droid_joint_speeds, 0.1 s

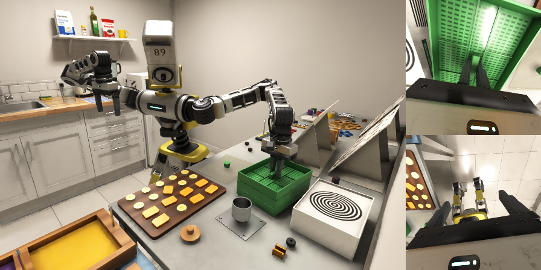R joints 121 38 -78 119 -52 103 -91, 281 -111 261, 0 0 -100, 0 -100 0, 110. L joints 69 141 -79 116 -77 81 -42, 98 560 90, 0 0 -100, -31 -95 0, 14. Torso joints 355. Base. Camera 809 716 486, -78 -51 -35, -55 83 0

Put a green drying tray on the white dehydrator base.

[0.00, -0.01, 0.00, 0.00, 0.00, 0.00, 0.00, 0.00, -0.07, 0.02, 0.25, -0.10, 0.15, 0.19, -0.06, 1.00, 0.000, 0.000, 0.000, 0.00]
